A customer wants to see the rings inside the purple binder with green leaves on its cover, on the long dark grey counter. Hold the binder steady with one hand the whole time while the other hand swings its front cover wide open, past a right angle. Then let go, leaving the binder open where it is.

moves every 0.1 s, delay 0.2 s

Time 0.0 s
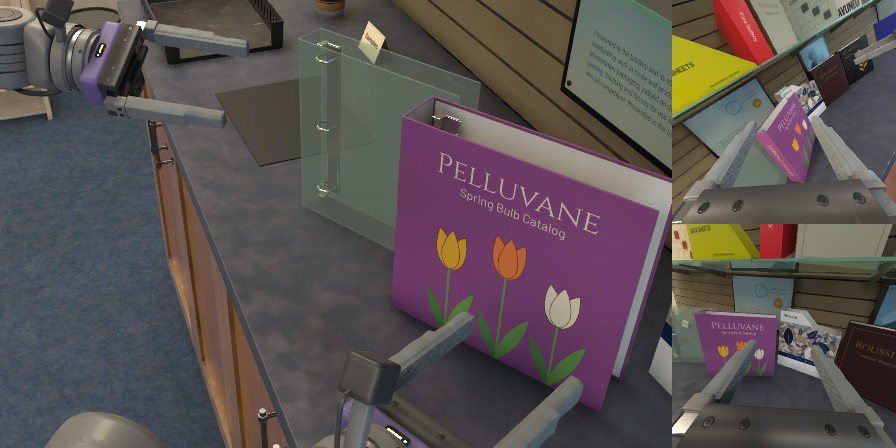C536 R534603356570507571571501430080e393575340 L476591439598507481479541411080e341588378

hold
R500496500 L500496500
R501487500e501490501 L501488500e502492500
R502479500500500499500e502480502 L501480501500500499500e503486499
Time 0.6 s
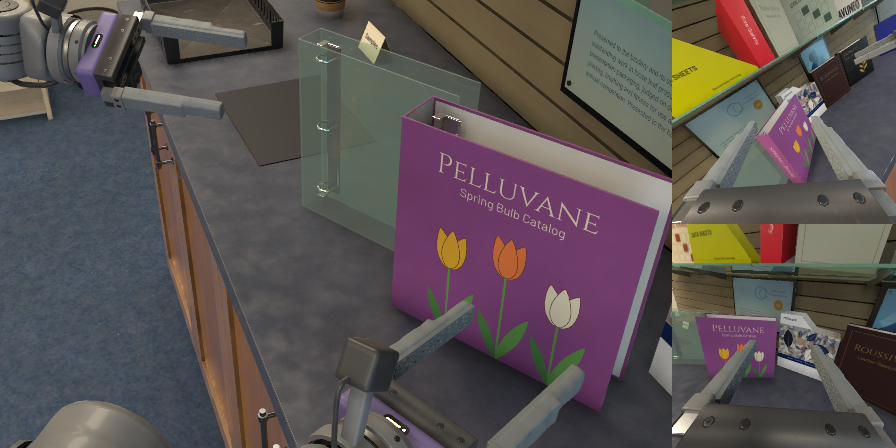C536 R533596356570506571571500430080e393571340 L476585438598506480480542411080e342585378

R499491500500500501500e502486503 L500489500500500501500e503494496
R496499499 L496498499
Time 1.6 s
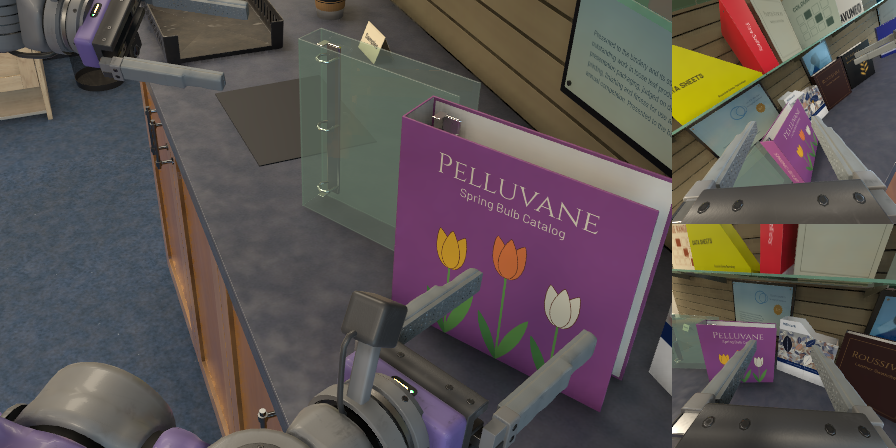C536 R534592358569508572572499431080e394565341 L478581439598508481479541411080e343581378

R507495534485492496500 L526503512500502507500
R507496536484491496500 L529504512500501508500
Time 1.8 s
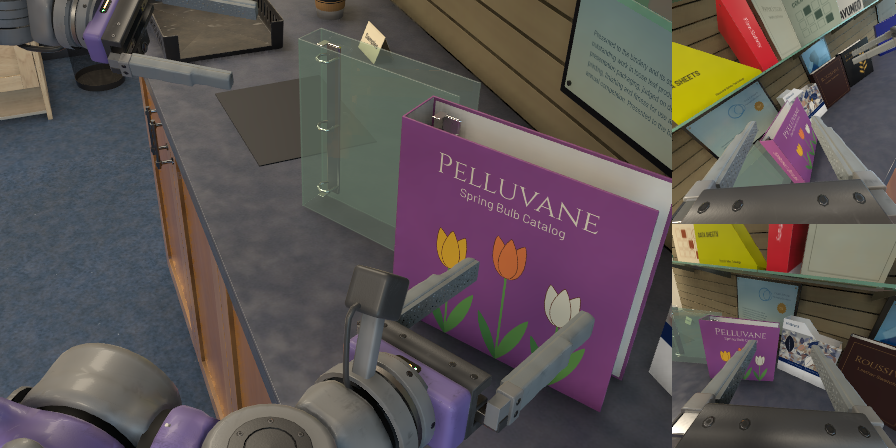C536 R535591363566513574575491434080e394565340 L481581441597512479476540412080e346578382

R507496535484491496500 L528504511501501509500
R506496533485491495500 L526503511501502509500
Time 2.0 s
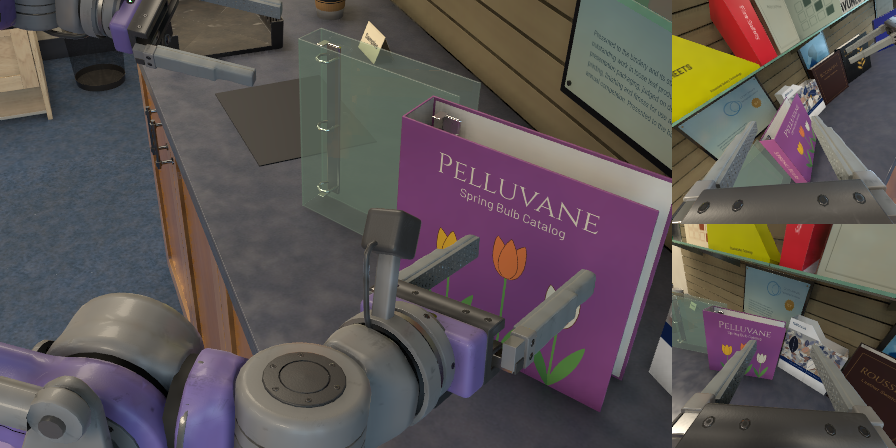C536 R537590371562520576579481441080e396564338 L488582444596518478472539412080e350573388

R506497533485491495500 L526503512500502508500
R506498533484491496500 L527504512500502508500
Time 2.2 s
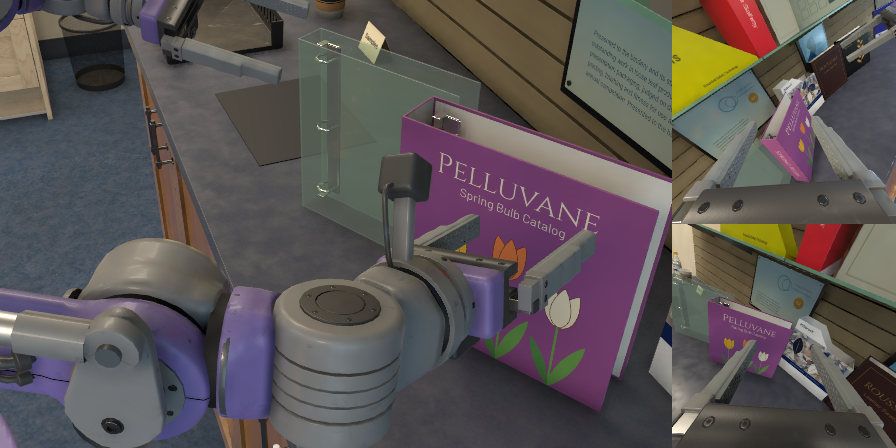C536 R538590378557527577581471449080e399564336 L494583446594525477468537413080e355570394

R507499532484492496500 L527504511500501509500
R507499530484492495500 L526504511500501509500
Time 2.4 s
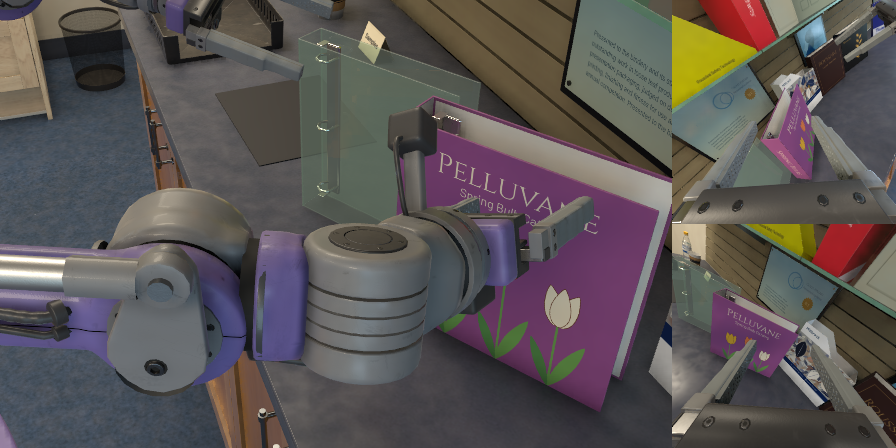C536 R539589386553535577584463459080e402564335 L500584449592530475465535413080e361567400

R506499529484491495491 L526504511501502509492
R506500528484491496500 L526505511501502509500
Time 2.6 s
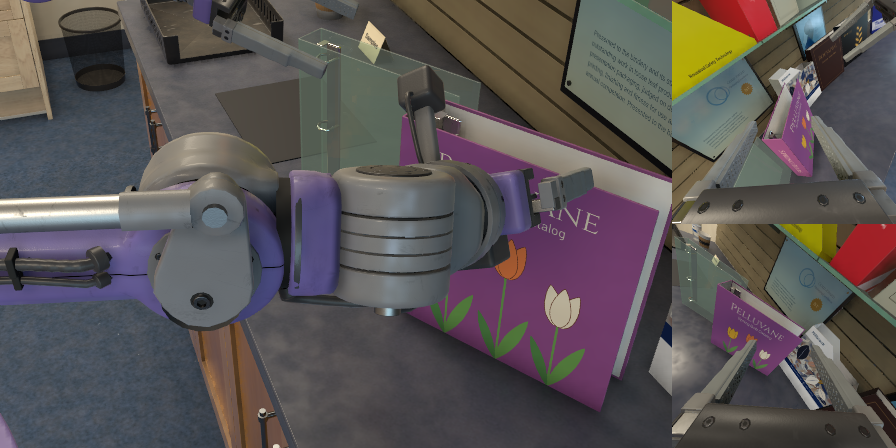C536 R541589393550542576584456469080e406563334 L505585451589537474462533414080e366565405

R506501528485492496484 L527505511500502509487
R506502526485492496500 L526505511500502510500
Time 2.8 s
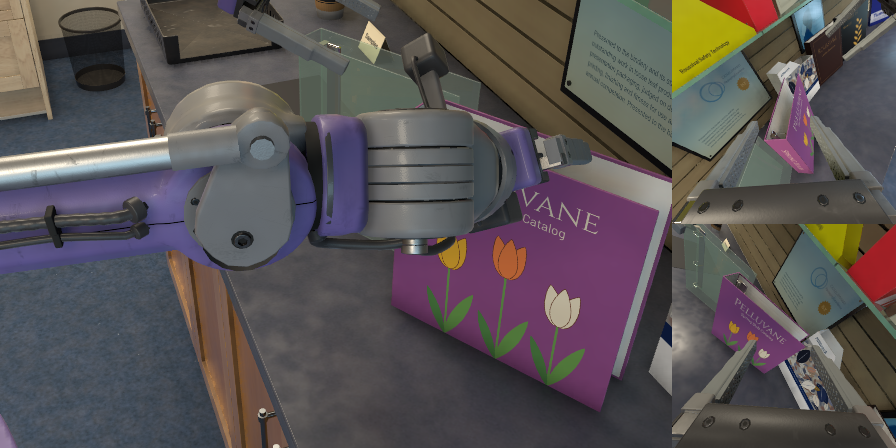C536 R542589399546550573584450481072e412563335 L511586453586543473458530415072e373564410

R506502525484491496493 L525506510500502510490
R506502523484491495500 L525507509501502510500
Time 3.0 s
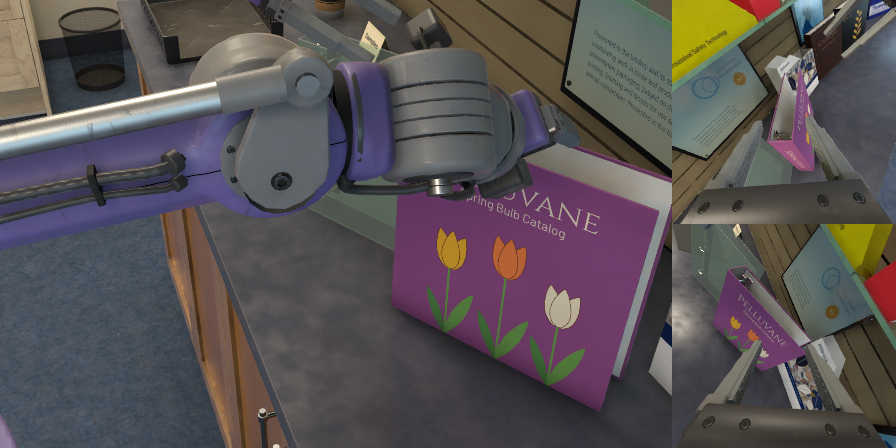C536 R543589405543557570584446493064e416564336 L517587456582550472454527415063e380563415

R506503522484491495491 L524507508501502510492
R506504520484492496500 L522507507500502510500
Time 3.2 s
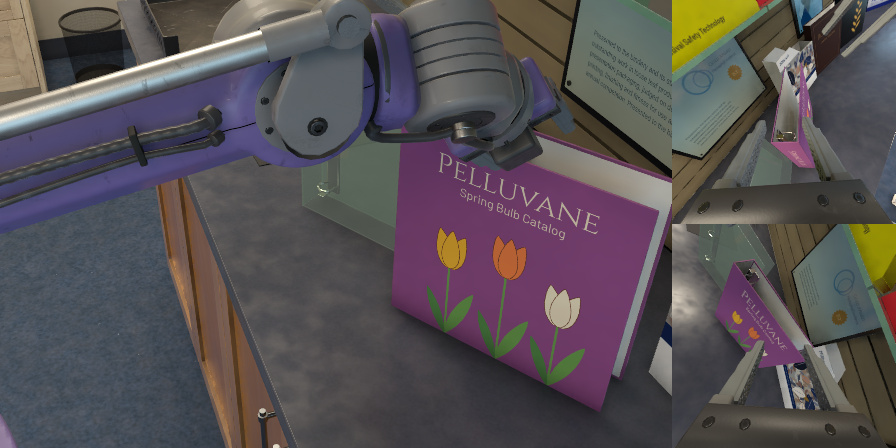C536 R545590410541564565582442506057e422565338 L523589458577556471451524416053e387564420

R506505518485492496500 L520507507500502510493
R505506517485491495500 L519507507501502510500
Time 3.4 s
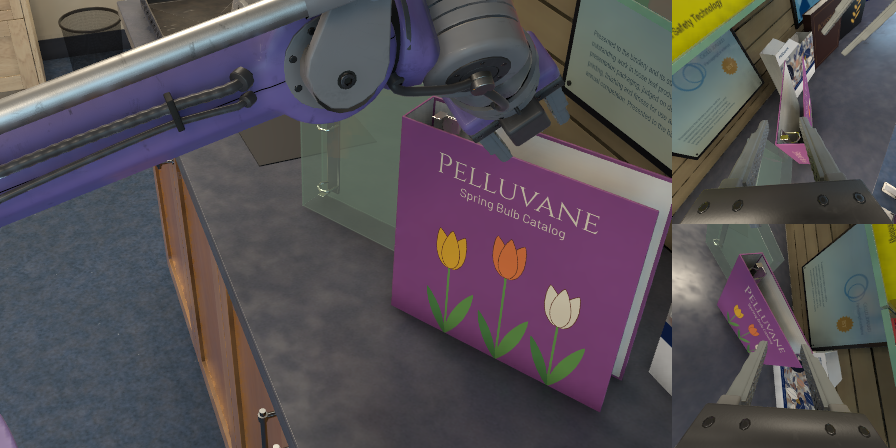C536 R546591414539571559579441518048e428566341 L528591460572562469448520417045e395565425

R505506515484491495500 L517508505501502510500
R505507513484492496500 L515509504500502510500
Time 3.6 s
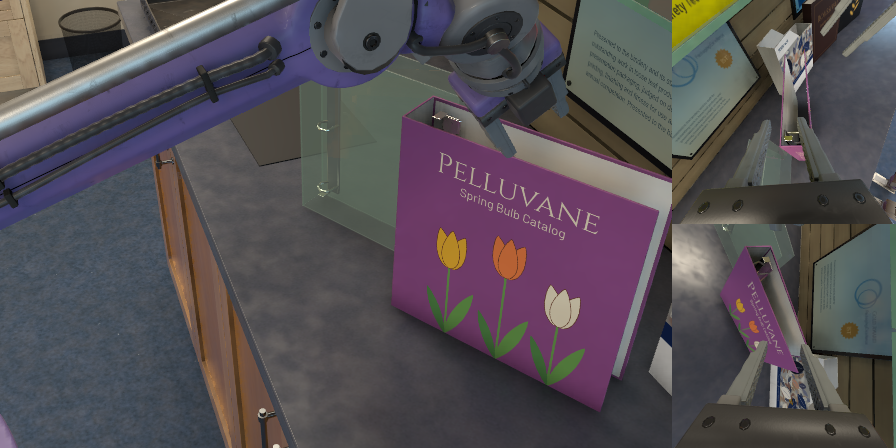C536 R547592418538576553575441530048e432567344 L532592461567568469445516418038e403568429

R506508511484492496500 L514510503500502510500
R505509509484492496500 L512511501500502510500
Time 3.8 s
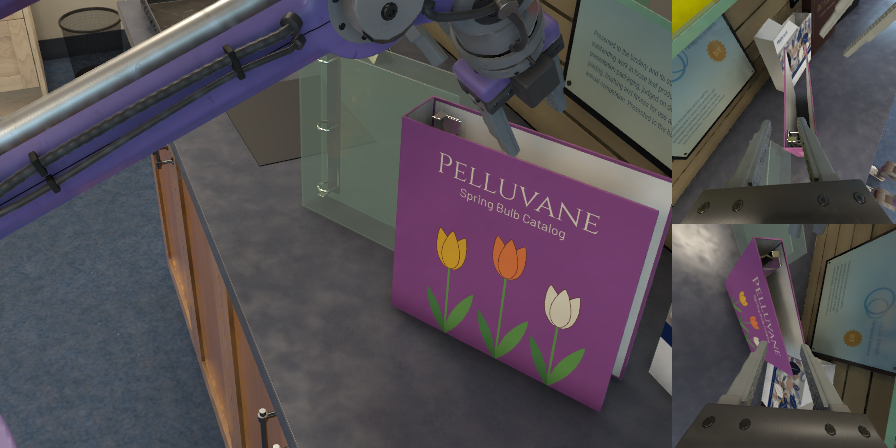C536 R548594421537581546571443542048e437570347 L535594462561573468443512419038e410571433

R505509507485492496500 L509510500500502509500
R504508504487492496500 L506509500501502508500
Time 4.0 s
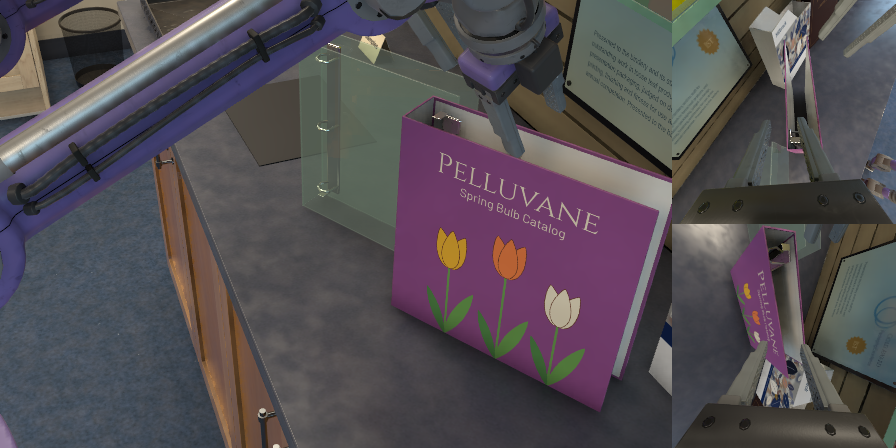C536 R550596423537585538566447553048e442572351 L538597462554577467441507420038e417575436

R503507503489494496500 L504508499501502507500
R502506501491496497500 L503506498500501506500
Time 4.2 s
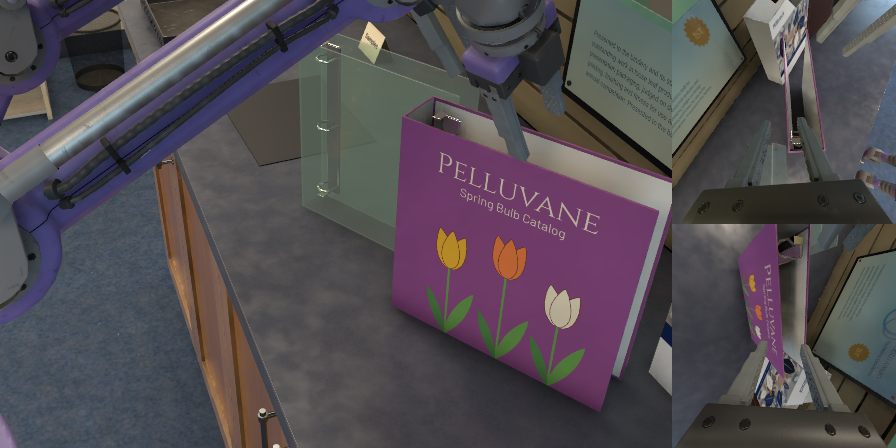C536 R551597424538587531561451562048e444574354 L539599463549581466439504421038e423579439

R501504500494497499500 L501505498500501504500
R501502500497498500500
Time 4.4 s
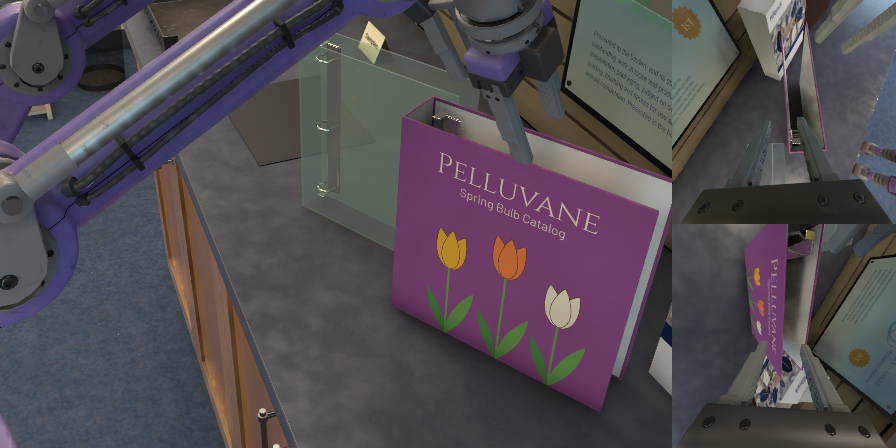C536 R551599425539588526557454568048e445575356 L540600462544583466438501421038e427583440

L500500500
hold
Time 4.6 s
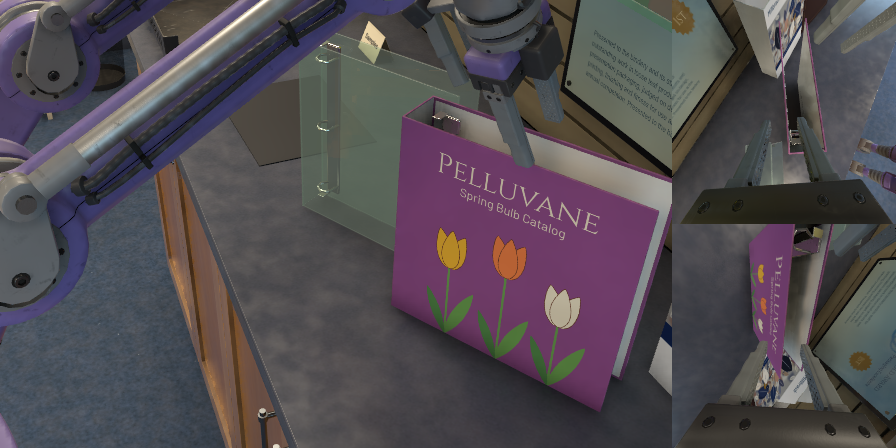C536 R551599425539589525556456570048e446576357 L540601462543584466438500422038e428583441

hold
R503506501 L503506498500500501500
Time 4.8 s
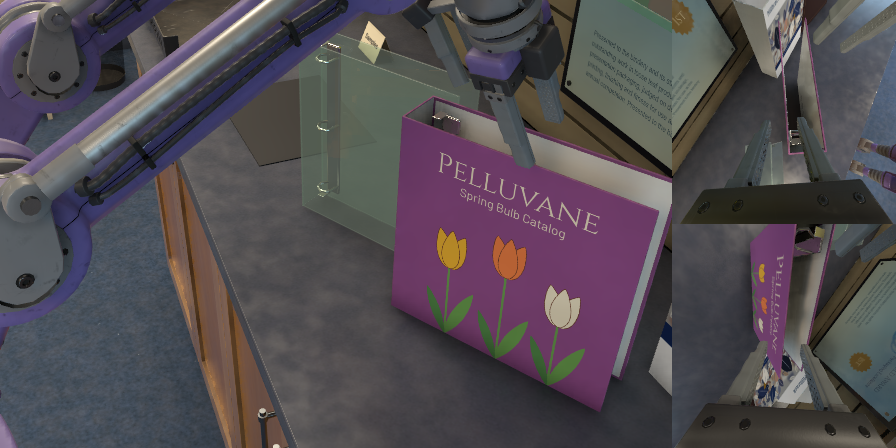C536 R551599425539589525556456570048e446576357 L540601462543584466438500422038e428584441

R505513502499500501500 L506512496
R507518503 L509517494501500501500
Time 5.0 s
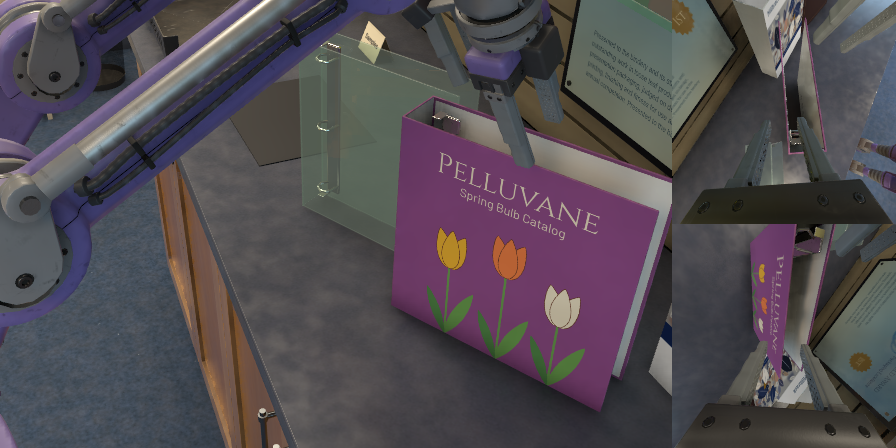C536 R552600425539589525556456570048e447576357 L540602462543584466438500422038e429584441

R508521505 L510520492
R509523505 L510522491
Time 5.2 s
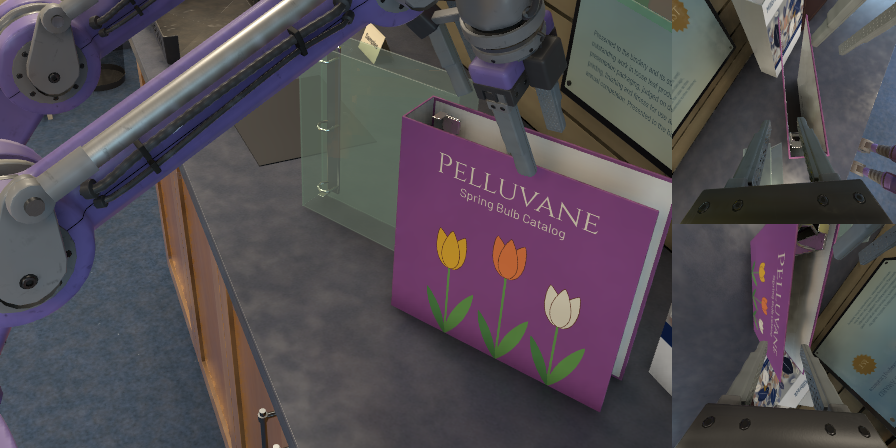C536 R553604426538589524557457570048e447576357 L542605460542584466438500422038e428583440

R509523505 L509522492
R507519505 L508519494
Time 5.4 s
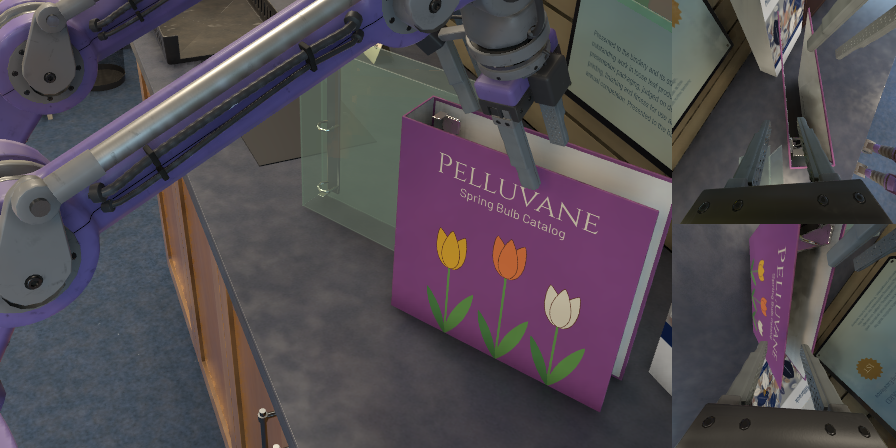C536 R555609427538589524557457570048e448577357 L545610458542584467438500422038e428582438

R506516504 L507515495
R504512503 L505511496
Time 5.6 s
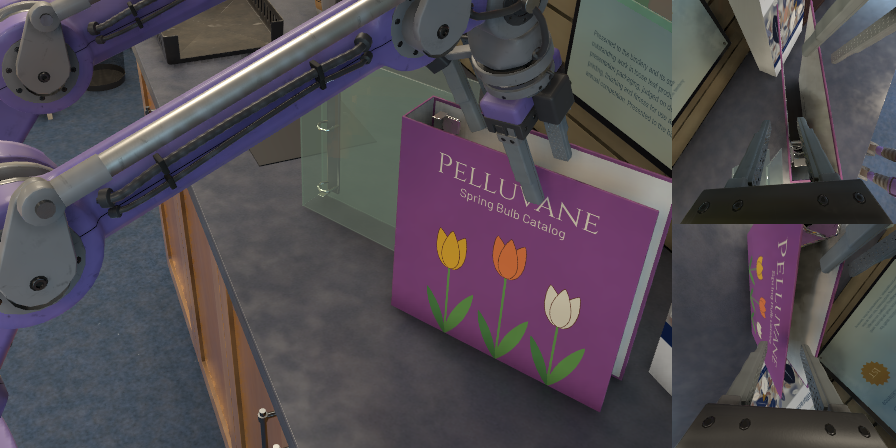C536 R557614428538589524557457570048e448577358 L547615457542584467438500422038e428582437

R503508501 L503507497
L501503499
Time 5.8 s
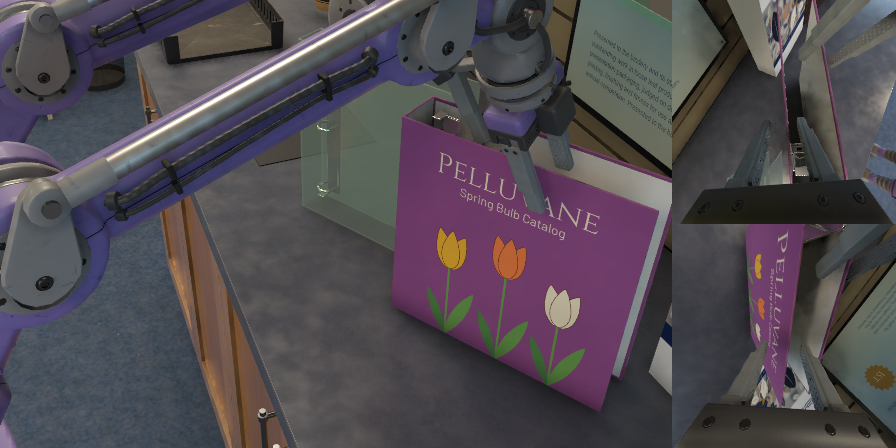C536 R558617429538589524557457570048e449578358 L548617456542584467438500422038e428582437

hold
hold
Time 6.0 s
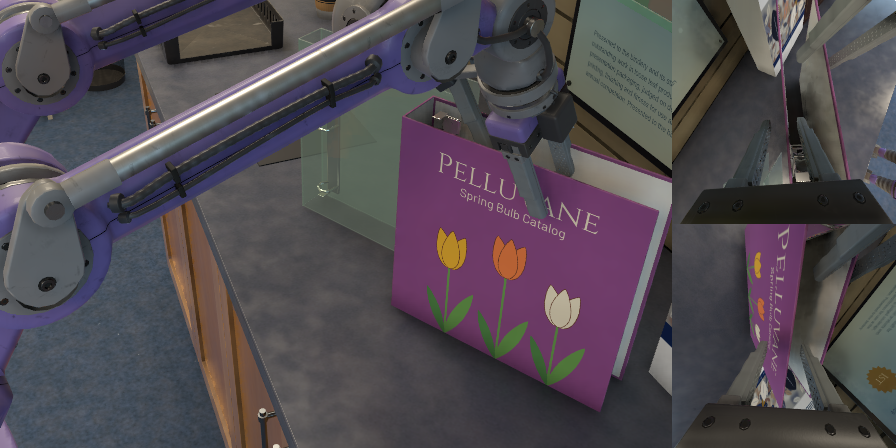C536 R558618429538589524557457570048e449578358 L548618456542584467438500422038e428582437

R500500500500501500487 L500500500500500500462
hold
hold
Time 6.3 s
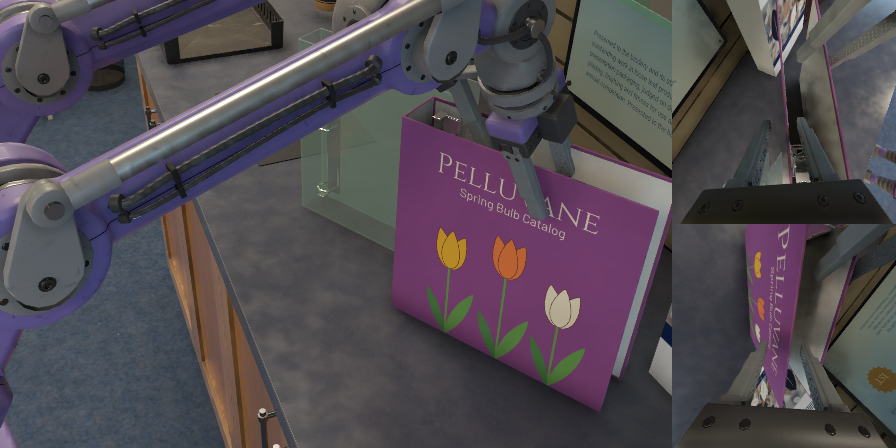C536 R558617429538589524557457570048e449578358 L548618456542584467438500422038e428582437

hold
hold
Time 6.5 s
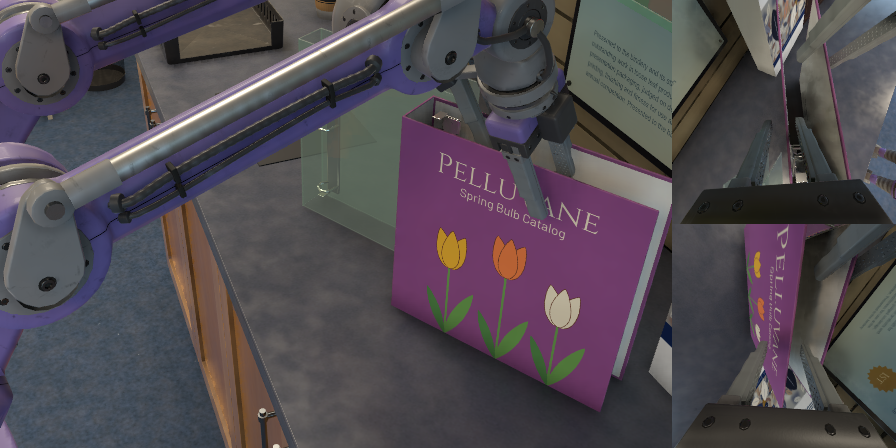C536 R558618429538589524557457570036e449578358 L548618456542584467438500422020e428582437

hold
hold
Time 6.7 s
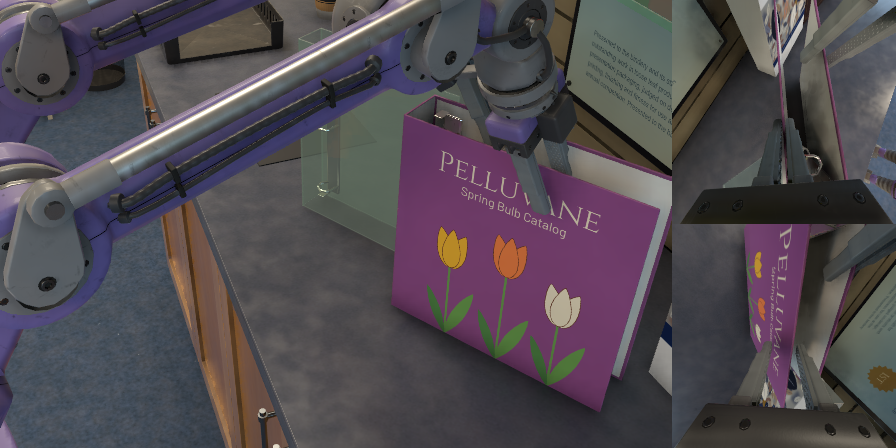C536 R558617429538589524557457570035e449578358 L548618456542584467438500422003e428582437

hold
R498500496501501501500
R495500490502503503500
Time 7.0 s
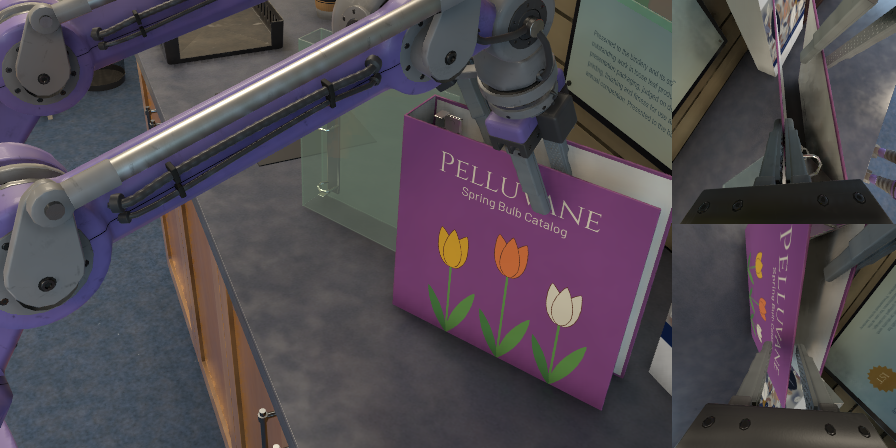C536 R558617429538589524557457570035e449578358 L548618456542584466438500422003e428582437

R491501482503506504500
R486501477504509505500
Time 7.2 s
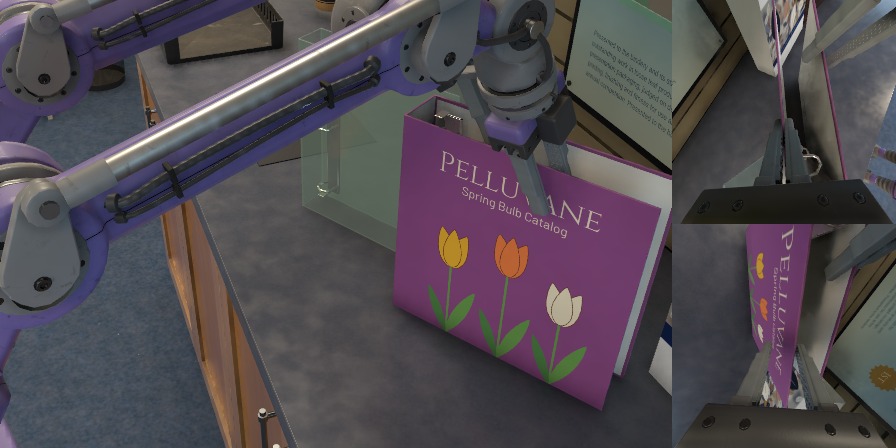C536 R557617427537590524560457568035e448577357 L548618456542584466438500422003e428582437

R479501471505511507500
R473501466506512509500
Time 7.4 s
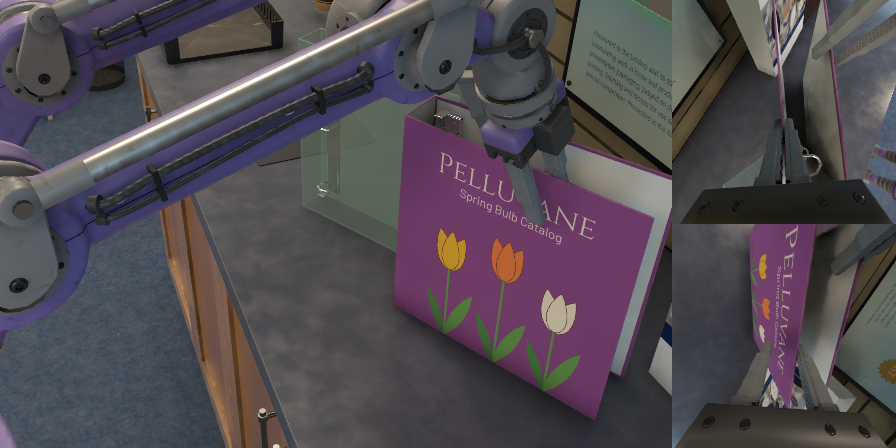C536 R554618422535590525565457563035e444574354 L548618456542584466438500422003e428582437

R468500466506513509500
R464500468506514509500
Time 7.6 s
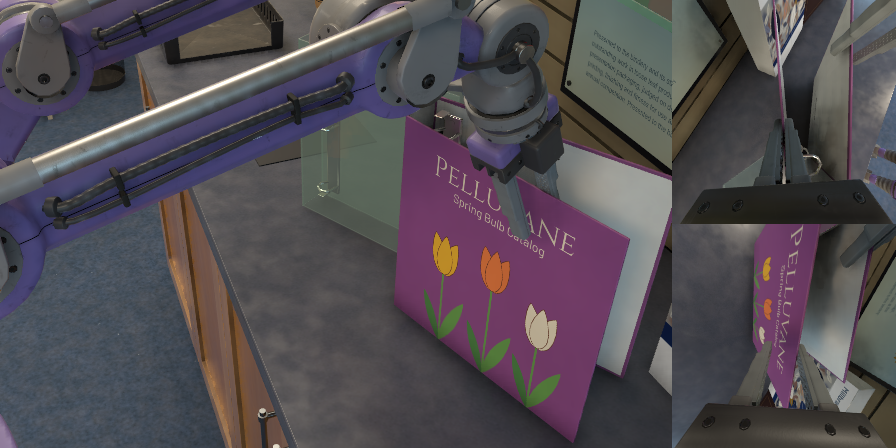C536 R549618414532591526573459554035e438570349 L548618456542584466438500422003e428582437

R459500473506514509500
R455500478506513509500
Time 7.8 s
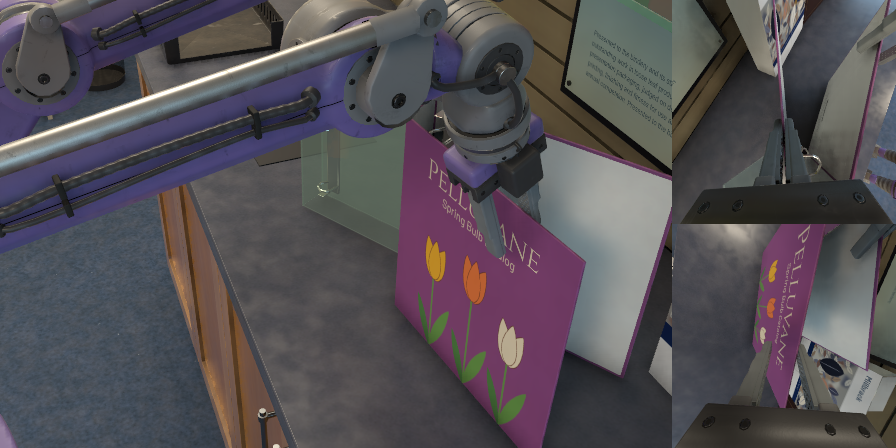C536 R541618407528592527581462544035e431567344 L548618456542584466438500422003e428582437

R452499484506513509500
R451499489506513509500 L500500501
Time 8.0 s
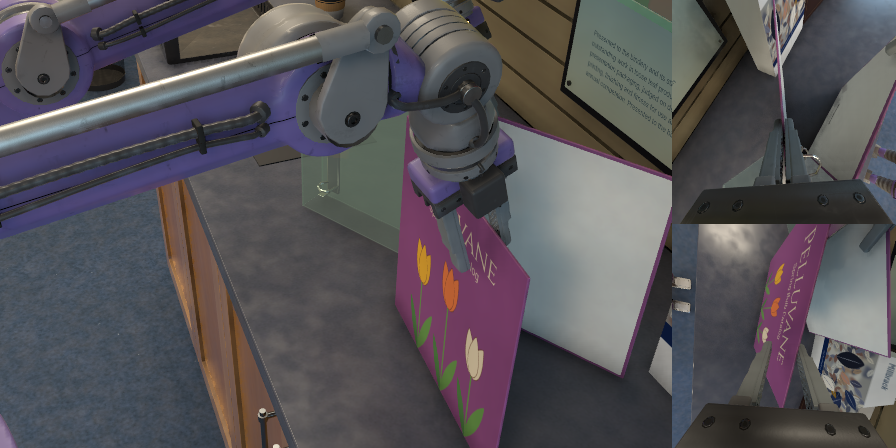C536 R531618402525592529588466534035e422565339 L548618456542584467438500422003e428582437

R450499494506513509500
R449499499506513509500
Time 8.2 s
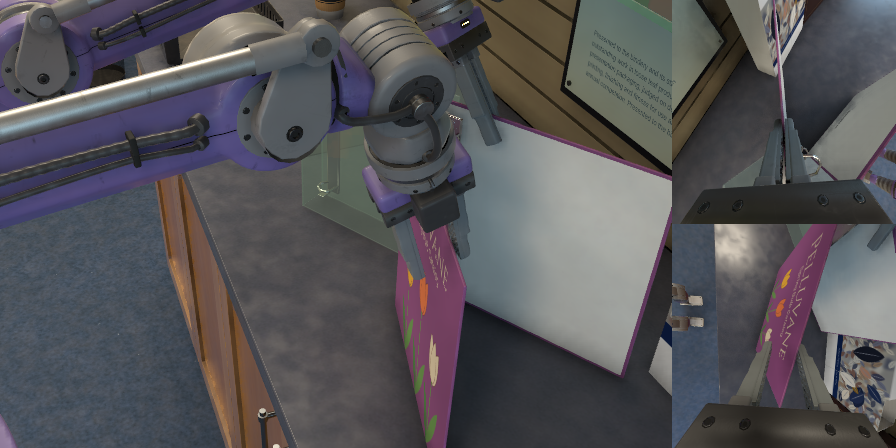C536 R520618399522592531593470523035e413563335 L548618456542584466438500422003e428582437

R449499506506512509500
R450498511506512509500
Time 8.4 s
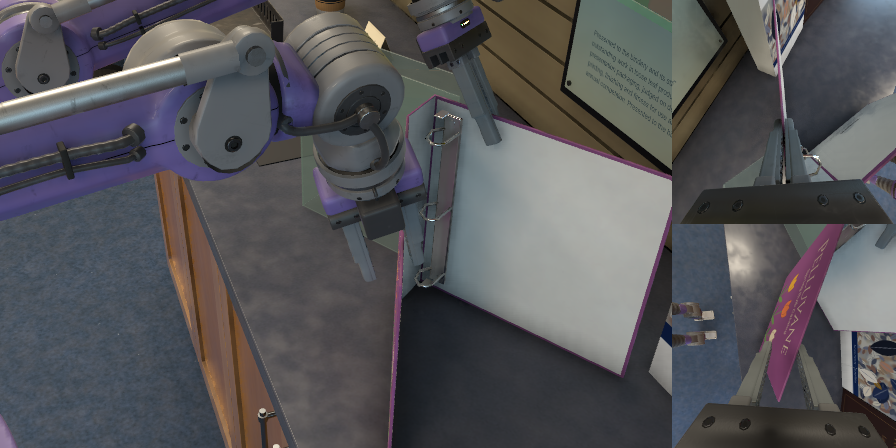C536 R509618399519592533596476512035e405563330 L548618456542584467438500422003e428582437

R452498517506513509500
R454499522506513509500
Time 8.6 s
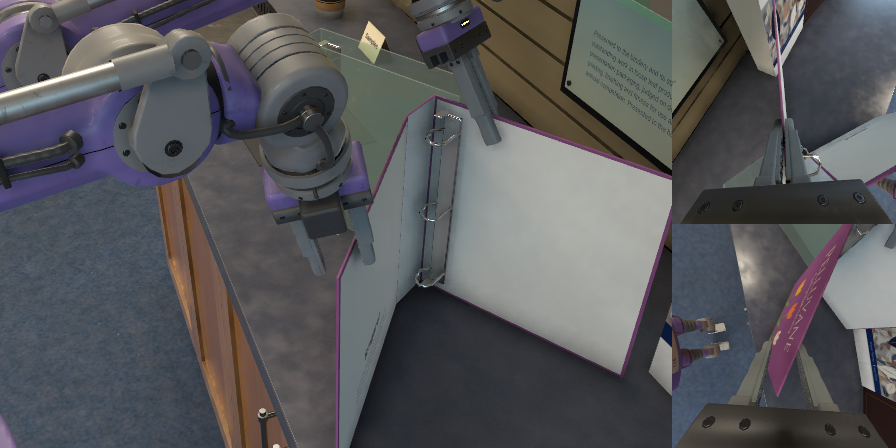C536 R497617401517592536598482502035e398564326 L548618456542584467438500422003e428582437

R457499528507513509500
R461498532507513509500
